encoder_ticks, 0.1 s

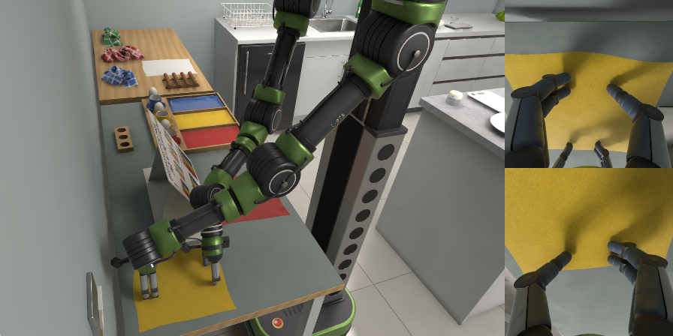R joints -43 23 56 33 -53 124, 466 197 817, 0 0 -100, -9 -100 0, 52, tips 0 -34 145, 12 35 146, -12 35 146. L joints 3 36 35 40 -81 71, 640 182 817, 0 0 -100, -10 -99 0, 53, tips 0 35 145, 12 -34 147, -12 -35 147. Torso joints 726. Base. Camera 659 824 1685, -34 -73 -60, -93 36 8
1564,2314,2691,2420,1445,3460,52,0,-34,145,12,35,146,-12,35,146,2083,2462,2443,2502,1128,2856,53,0,35,145,12,-34,147,-12,-35,147,726,0,0,2048

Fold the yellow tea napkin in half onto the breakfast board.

1565,2314,2688,2425,1448,3455,33,0,-22,143,12,25,145,-12,25,145,2084,2463,2441,2502,1128,2855,46,0,30,145,12,-30,146,-12,-30,146,726,0,0,2048
